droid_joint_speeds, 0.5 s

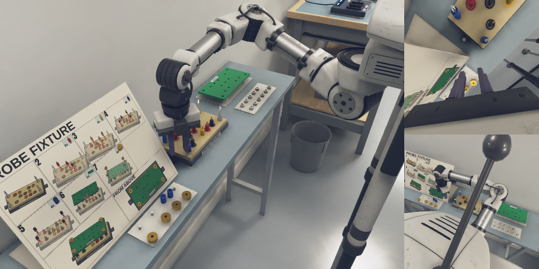R joints 17 108 -88 108 -72 87 -51, 604 295 106, 0 -1 -100, -61 -79 0, 28. Torso joints 630. Base. Camera 176 874 710, 41 -67 -61, -86 -51 -1

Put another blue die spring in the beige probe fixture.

[-0.20, 0.06, -0.10, -0.12, 0.04, -0.07, 0.70, 0.75, 0.000, 0.000, 0.000, 0.000]
